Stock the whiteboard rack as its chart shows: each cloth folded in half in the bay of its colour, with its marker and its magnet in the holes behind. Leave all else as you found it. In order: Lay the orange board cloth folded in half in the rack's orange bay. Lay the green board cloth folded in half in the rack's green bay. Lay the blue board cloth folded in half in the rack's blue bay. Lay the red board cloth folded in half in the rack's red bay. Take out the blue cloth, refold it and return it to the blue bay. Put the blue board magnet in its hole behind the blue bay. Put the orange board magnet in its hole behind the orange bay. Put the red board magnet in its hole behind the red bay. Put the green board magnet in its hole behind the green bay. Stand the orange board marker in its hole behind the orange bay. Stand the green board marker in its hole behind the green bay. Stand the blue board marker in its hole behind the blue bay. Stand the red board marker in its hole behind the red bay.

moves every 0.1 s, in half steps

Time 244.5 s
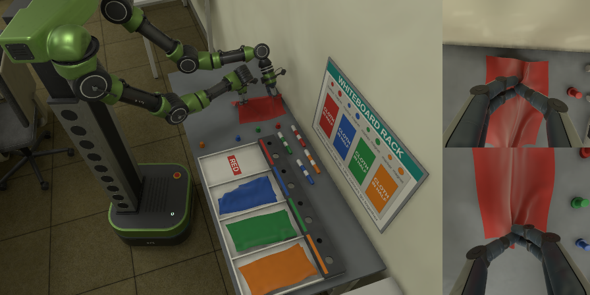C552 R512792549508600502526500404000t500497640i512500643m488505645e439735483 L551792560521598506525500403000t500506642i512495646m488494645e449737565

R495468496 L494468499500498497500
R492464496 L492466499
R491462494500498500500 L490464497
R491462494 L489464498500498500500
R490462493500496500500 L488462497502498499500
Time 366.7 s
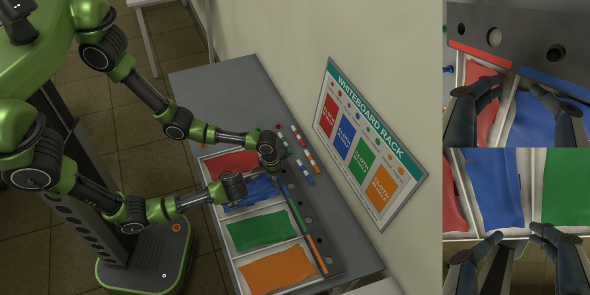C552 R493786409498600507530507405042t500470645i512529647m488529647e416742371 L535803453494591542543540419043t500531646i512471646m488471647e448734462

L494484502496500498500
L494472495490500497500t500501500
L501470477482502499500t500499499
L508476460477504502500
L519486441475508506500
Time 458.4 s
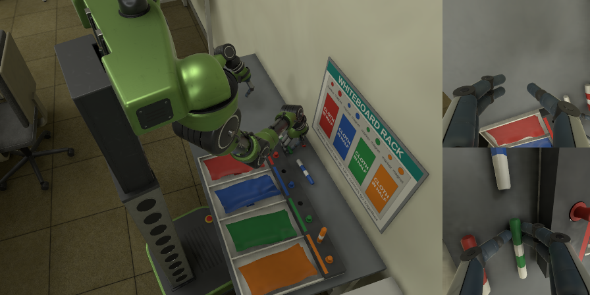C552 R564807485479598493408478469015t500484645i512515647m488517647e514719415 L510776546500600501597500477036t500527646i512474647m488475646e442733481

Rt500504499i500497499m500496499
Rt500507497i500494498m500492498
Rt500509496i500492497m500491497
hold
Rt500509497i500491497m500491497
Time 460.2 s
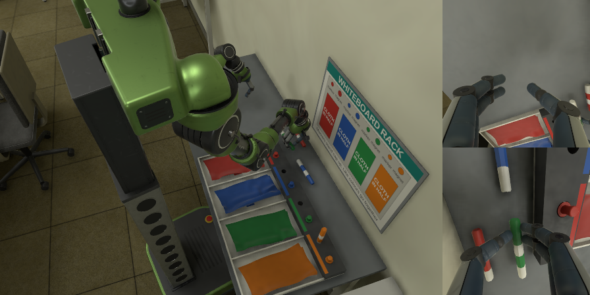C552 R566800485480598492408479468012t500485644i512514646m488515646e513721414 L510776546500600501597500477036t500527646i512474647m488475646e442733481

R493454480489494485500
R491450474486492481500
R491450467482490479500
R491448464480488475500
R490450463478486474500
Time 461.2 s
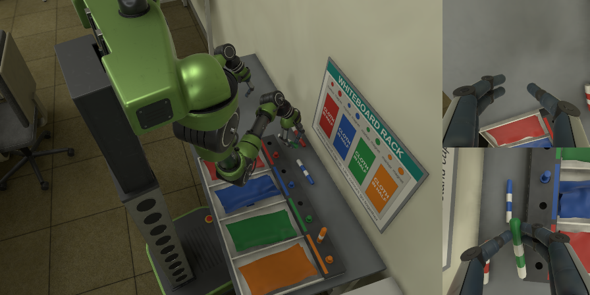C552 R563779470519593467411502455012t500486644i512514646m488515646e500728403 L510776546500600501597500477036t500527646i512474647m488475646e442733481

R493454446479486468500
R496454441480484465500
R497456438479484464500
R498458437479484464500
R499462434477482462500
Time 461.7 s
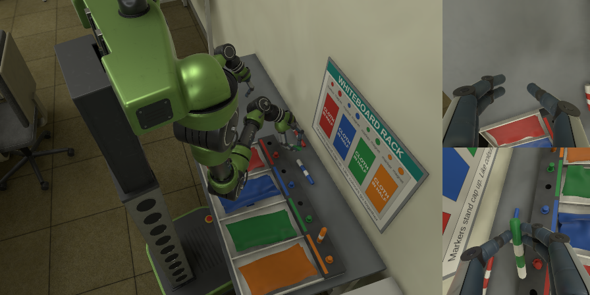C552 R563770458545579458419516444012t500486644i512514646m488515646e493732392 L510776546500600501597500477036t500527646i512474647m488475646e442733481

R499464431476482463500
R499468427477482465500
R498474430475482466500
R498482430476482468500
R497490435475482469500
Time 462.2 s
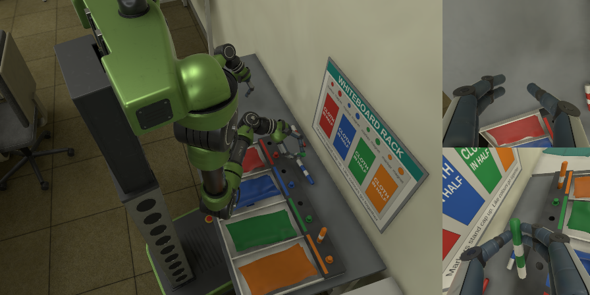C552 R564764443568558454432524430012t500486644i512514646m488515646e487734376 L510776546500600501597500477036t500527646i512474647m488475646e442733481

R497496435476484470500
R496500436476484473500
R494502438476482473500
R494504438475482476500
R492508439475482476500
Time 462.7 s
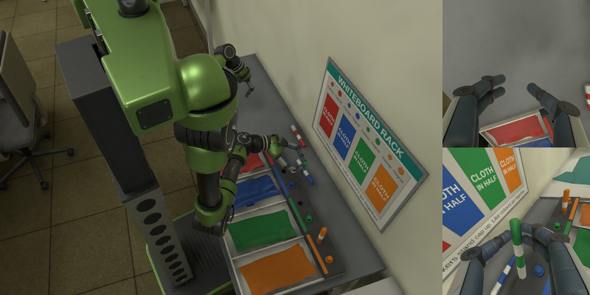C552 R564764430582535455446522419012t500486644i512514646m488515646e482733362 L510776546500600501597500477036t500527646i512474647m488475646e442733481

R492510439474482477500
R494514440474482477500
R494516440475482479500
R493518443476482480500
R491518447475482483500
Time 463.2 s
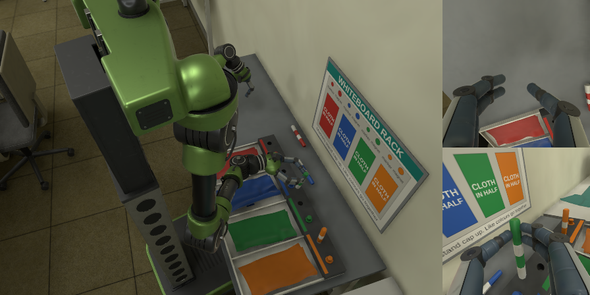C552 R563766419591514462460514409012t500486644i512514646m488515646e477730349 L510776546500600501597500477036t500527646i512474647m488475646e442733481

R492520451477484485500
R494520458481488487500
R494518465485490489500
R494516472489492491500
R494512482491494494500
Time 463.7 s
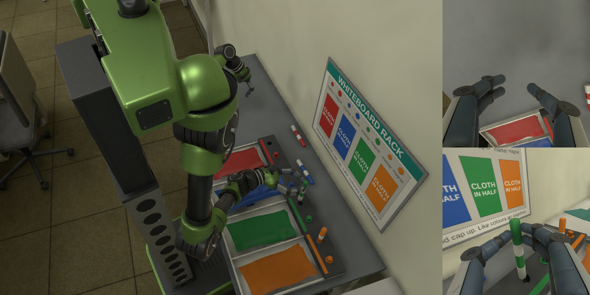C552 R562770411595502469469505405012t500486644i512514646m488515646e472727343 L510776546500600501597500477036t500527646i512474647m488475646e442733481

R496508488
hold
hold
hold
R502502499
R503506498
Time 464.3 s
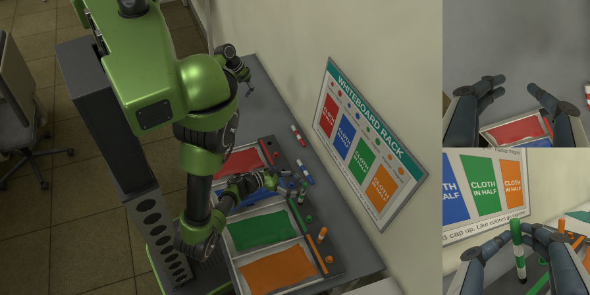C552 R562771410595501470470503405012t500486644i512514646m488515646e471727343 L510776546500600501597500477036t500527646i512474647m488475646e442733481

R503512498
R503516498t500507498m500491497
R502516499
R500512500
hold
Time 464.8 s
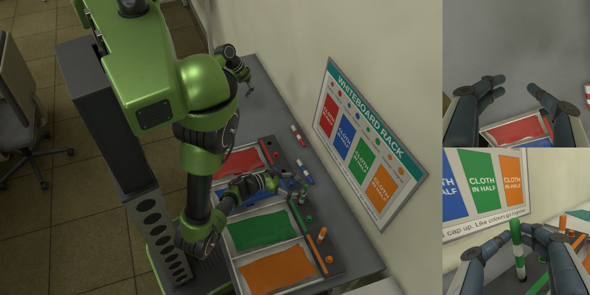C552 R563774410595501470470503405012t500485645i512513646m488514646e472728345 L510776546500600501597500477036t500527646i512474647m488475646e442733481

hold
hold
R498502497
R495504496
R496508495
R498510497
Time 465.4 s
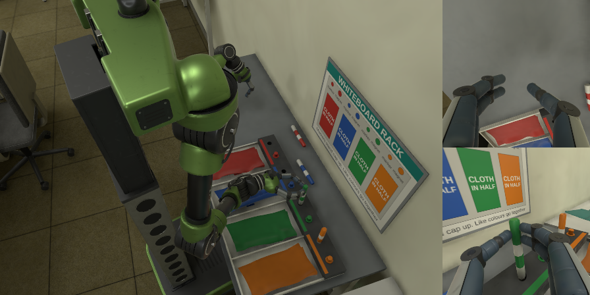C552 R562775410595501470470504405012t500485645i512513646m488514646e472728345 L510776546500600501597500477036t500527646i512474647m488475646e442733481

R499514498
R499514498
hold
R499506498
hold
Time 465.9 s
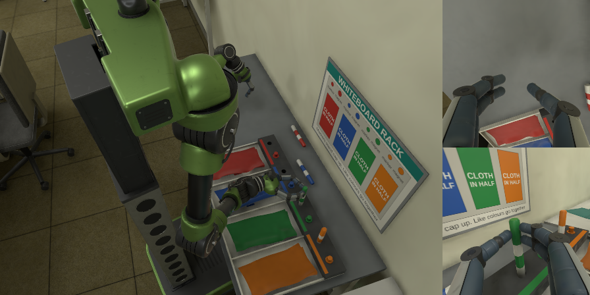C552 R563777410595501470470503405012t500485645i512513646m488514646e472728346 L510776546500600501597500477036t500527646i512474647m488475646e442733481

hold
hold
R497504500
R497510500
R497518500
R499522498
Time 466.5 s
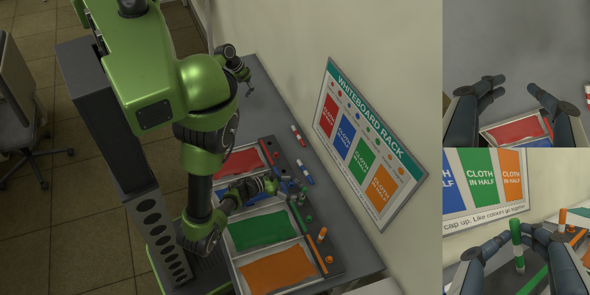C552 R562779410595501470470503405012t500485645i512513646m488514646e473729347 L510776546500600501597500477036t500527646i512474647m488475646e442733481

R499522498
R499520498
R499516498t500509497i500493497m500493497
R500512497
hold
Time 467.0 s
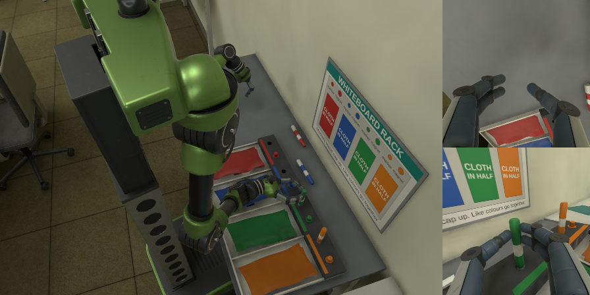C552 R563783410595501470470503405012t500485645i512513646m488514646e474729349 L510776546500600501597500477036t500527646i512474647m488475646e442733481

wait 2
R499502498t500507498i500495498m500495498
Rt500502499i500498499m500498499
Rt500499500i500501500m500501500
Rt500498500i500502500m500502500
Rt500497500i500503500m500503500
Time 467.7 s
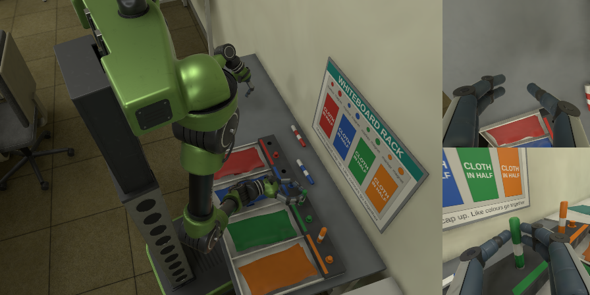C552 R563784410595501470470503405014t500483645i512514646m488515646e474730350 L510776546500600501597500477036t500527646i512474647m488475646e442733481

Rt500496500i500505500m500505500
Rt500494500i500507500m500506500
Rm500505500
hold
Ri500502500
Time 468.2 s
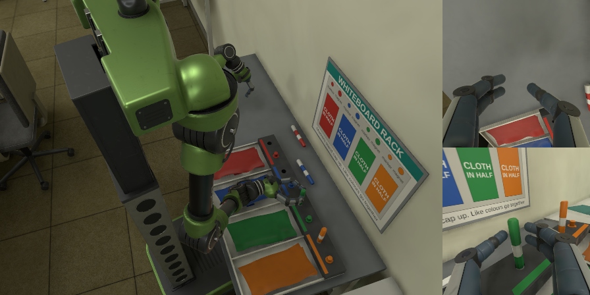C552 R563784410595501470470503405027t500477645i512521646m488522646e474730350 L510776546500600501597500477036t500527646i512474647m488475646e442733481

Rt500499500
hold
Rm500501500
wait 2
R493498500
R484496502
R470492507503502500500
R458486511505502504500
R460484517510506510500
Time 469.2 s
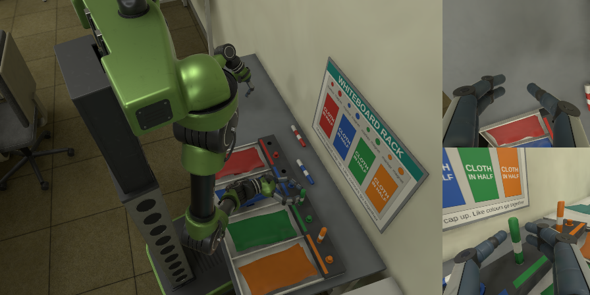C552 R559783411595502469469505405029t500476645i512522646m488523646e476729348 L510776546500600501597500477036t500527646i512474647m488475646e442733481

R467482519515508514500
R480484524520512517500
R491484529525514521500
R501484532529516523500
R508484531532518524500
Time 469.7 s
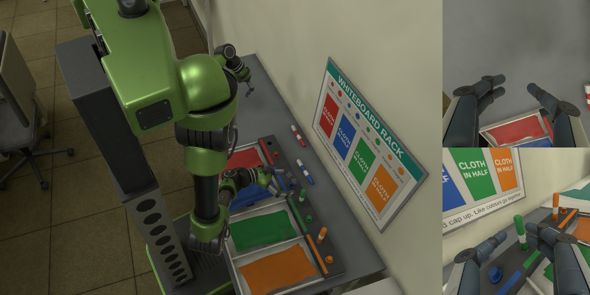C552 R555780416591519464461514409029t500476645i512522646m488523646e480729347 L510776546500600501597500477036t500527646i512474647m488475646e442733481

R512486531535520524500
R514488532535520524500
R515490531535520524500
R517492530532518524500
R520494530532518524500
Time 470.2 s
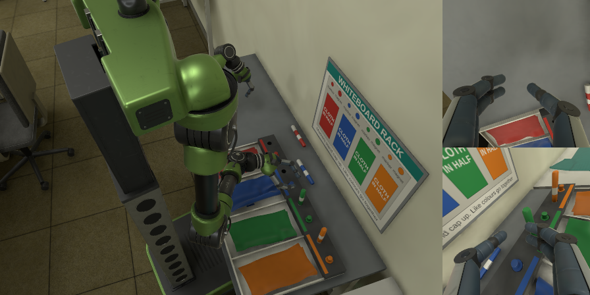C552 R558778423580544459445526421029t500476645i512522646m488523646e480731353 L510776546500600501597500477036t500527646i512474647m488475646e442733481

R520496530529518523500
R521500532529518523500
R522502531528518524500
R527506530528518524500
R530508530528518524500
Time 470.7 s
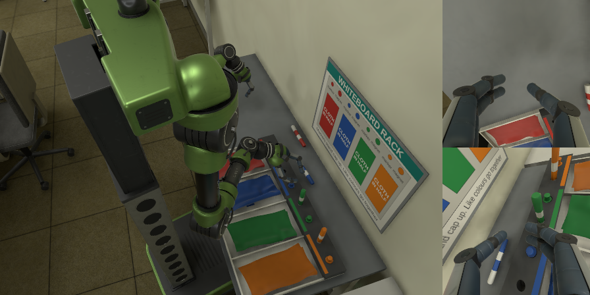C552 R562779429565565461430530435029t500476645i512522646m488523646e481733361 L510776546500600501597500477036t500527646i512474647m488475646e442733481

R533510528526518526500
R533510528526518526500
R533512528526516526500
R532514526525514524500
R532516524523514525500
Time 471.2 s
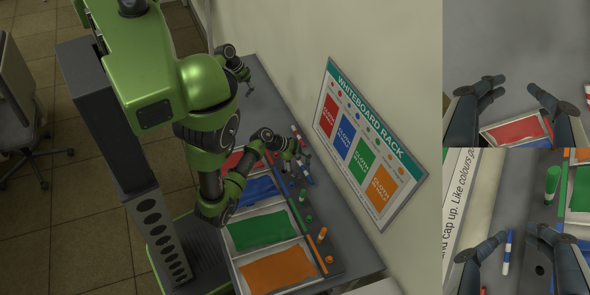C552 R569782436547582467418527450029t500476645i512522646m488523646e484734371 L510776546500600501597500477036t500527646i512474647m488475646e442733481

R531518519524512527500
R532520516524510530500
R535522517525508531500
R536526516525508531500
R536528516528508532500
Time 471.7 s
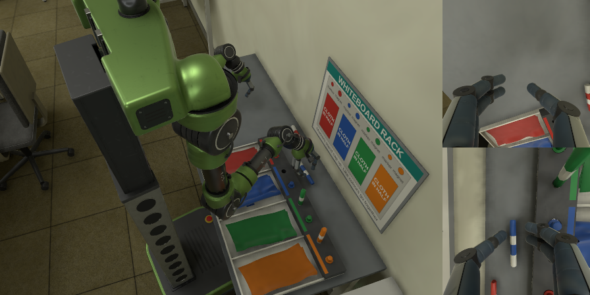C552 R575787440528593478410517459029t500476645i512522646m488523646e490733378 L510776546500600501597500477036t500527646i512474647m488475646e442733481

R534532512527506530500
R530534510526506528500
R522534506520504525500
R514534505518502521500
R507532502513500515500
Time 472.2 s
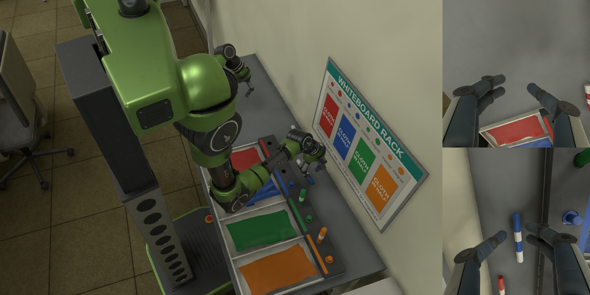C552 R581795443505600495406503465029t500476645i512522646m488523646e496733383 L510776546500600501597500477036t500527646i512474647m488475646e442733481

R503528500510500510500
R502522499506498505500
R499516498
R499510498
hold
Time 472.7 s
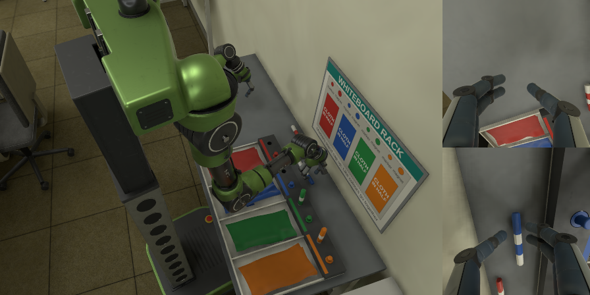C552 R581799444501600500406500465029t500476645i512522646m488523646e498732383 L510776546500600501597500477036t500527646i512474647m488475646e442733481

hold
hold
R499506496
R499512496
R499522496
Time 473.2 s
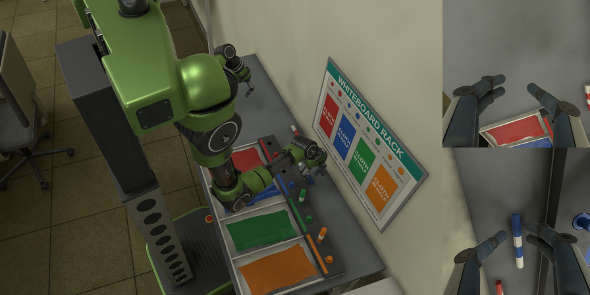C552 R581801443501600500406500465029t500476645i512522646m488523646e498732383 L510776546500600501597500477036t500527646i512474647m488475646e442733481

R500528497
R500530497
R499530498
R499524498
R499516498
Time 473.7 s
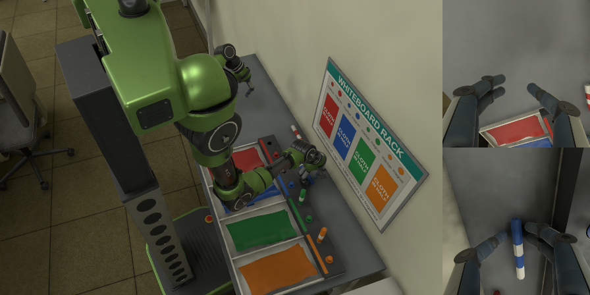C552 R581807443501600500406500465029t500476645i512522646m488523646e498732384 L510776546500600501597500477036t500527646i512474647m488475646e442733481

R499508498
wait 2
Rt500504500i500497500m500497500
Rt500505500i500496500m500496500
hold
Rt500505500i500496500m500496500
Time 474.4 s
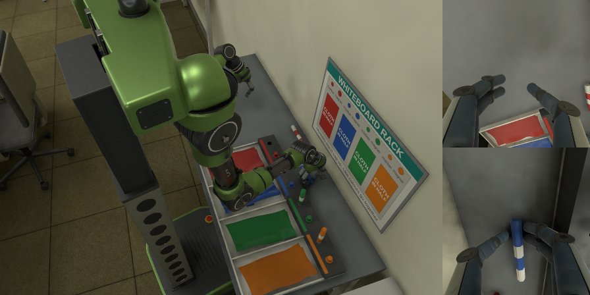C552 R581808443501600500406501465024t500479645i512520646m488520646e499732384 L510776546500600501597500477036t500527646i512474647m488475646e442733481

Rt500505500i500496500m500496500
Rt500505500i500496500m500496500
Rt500505500i500496501m500496501
Rt500501499i500499500m500496500
R499502498t500503498i500499499m500499499
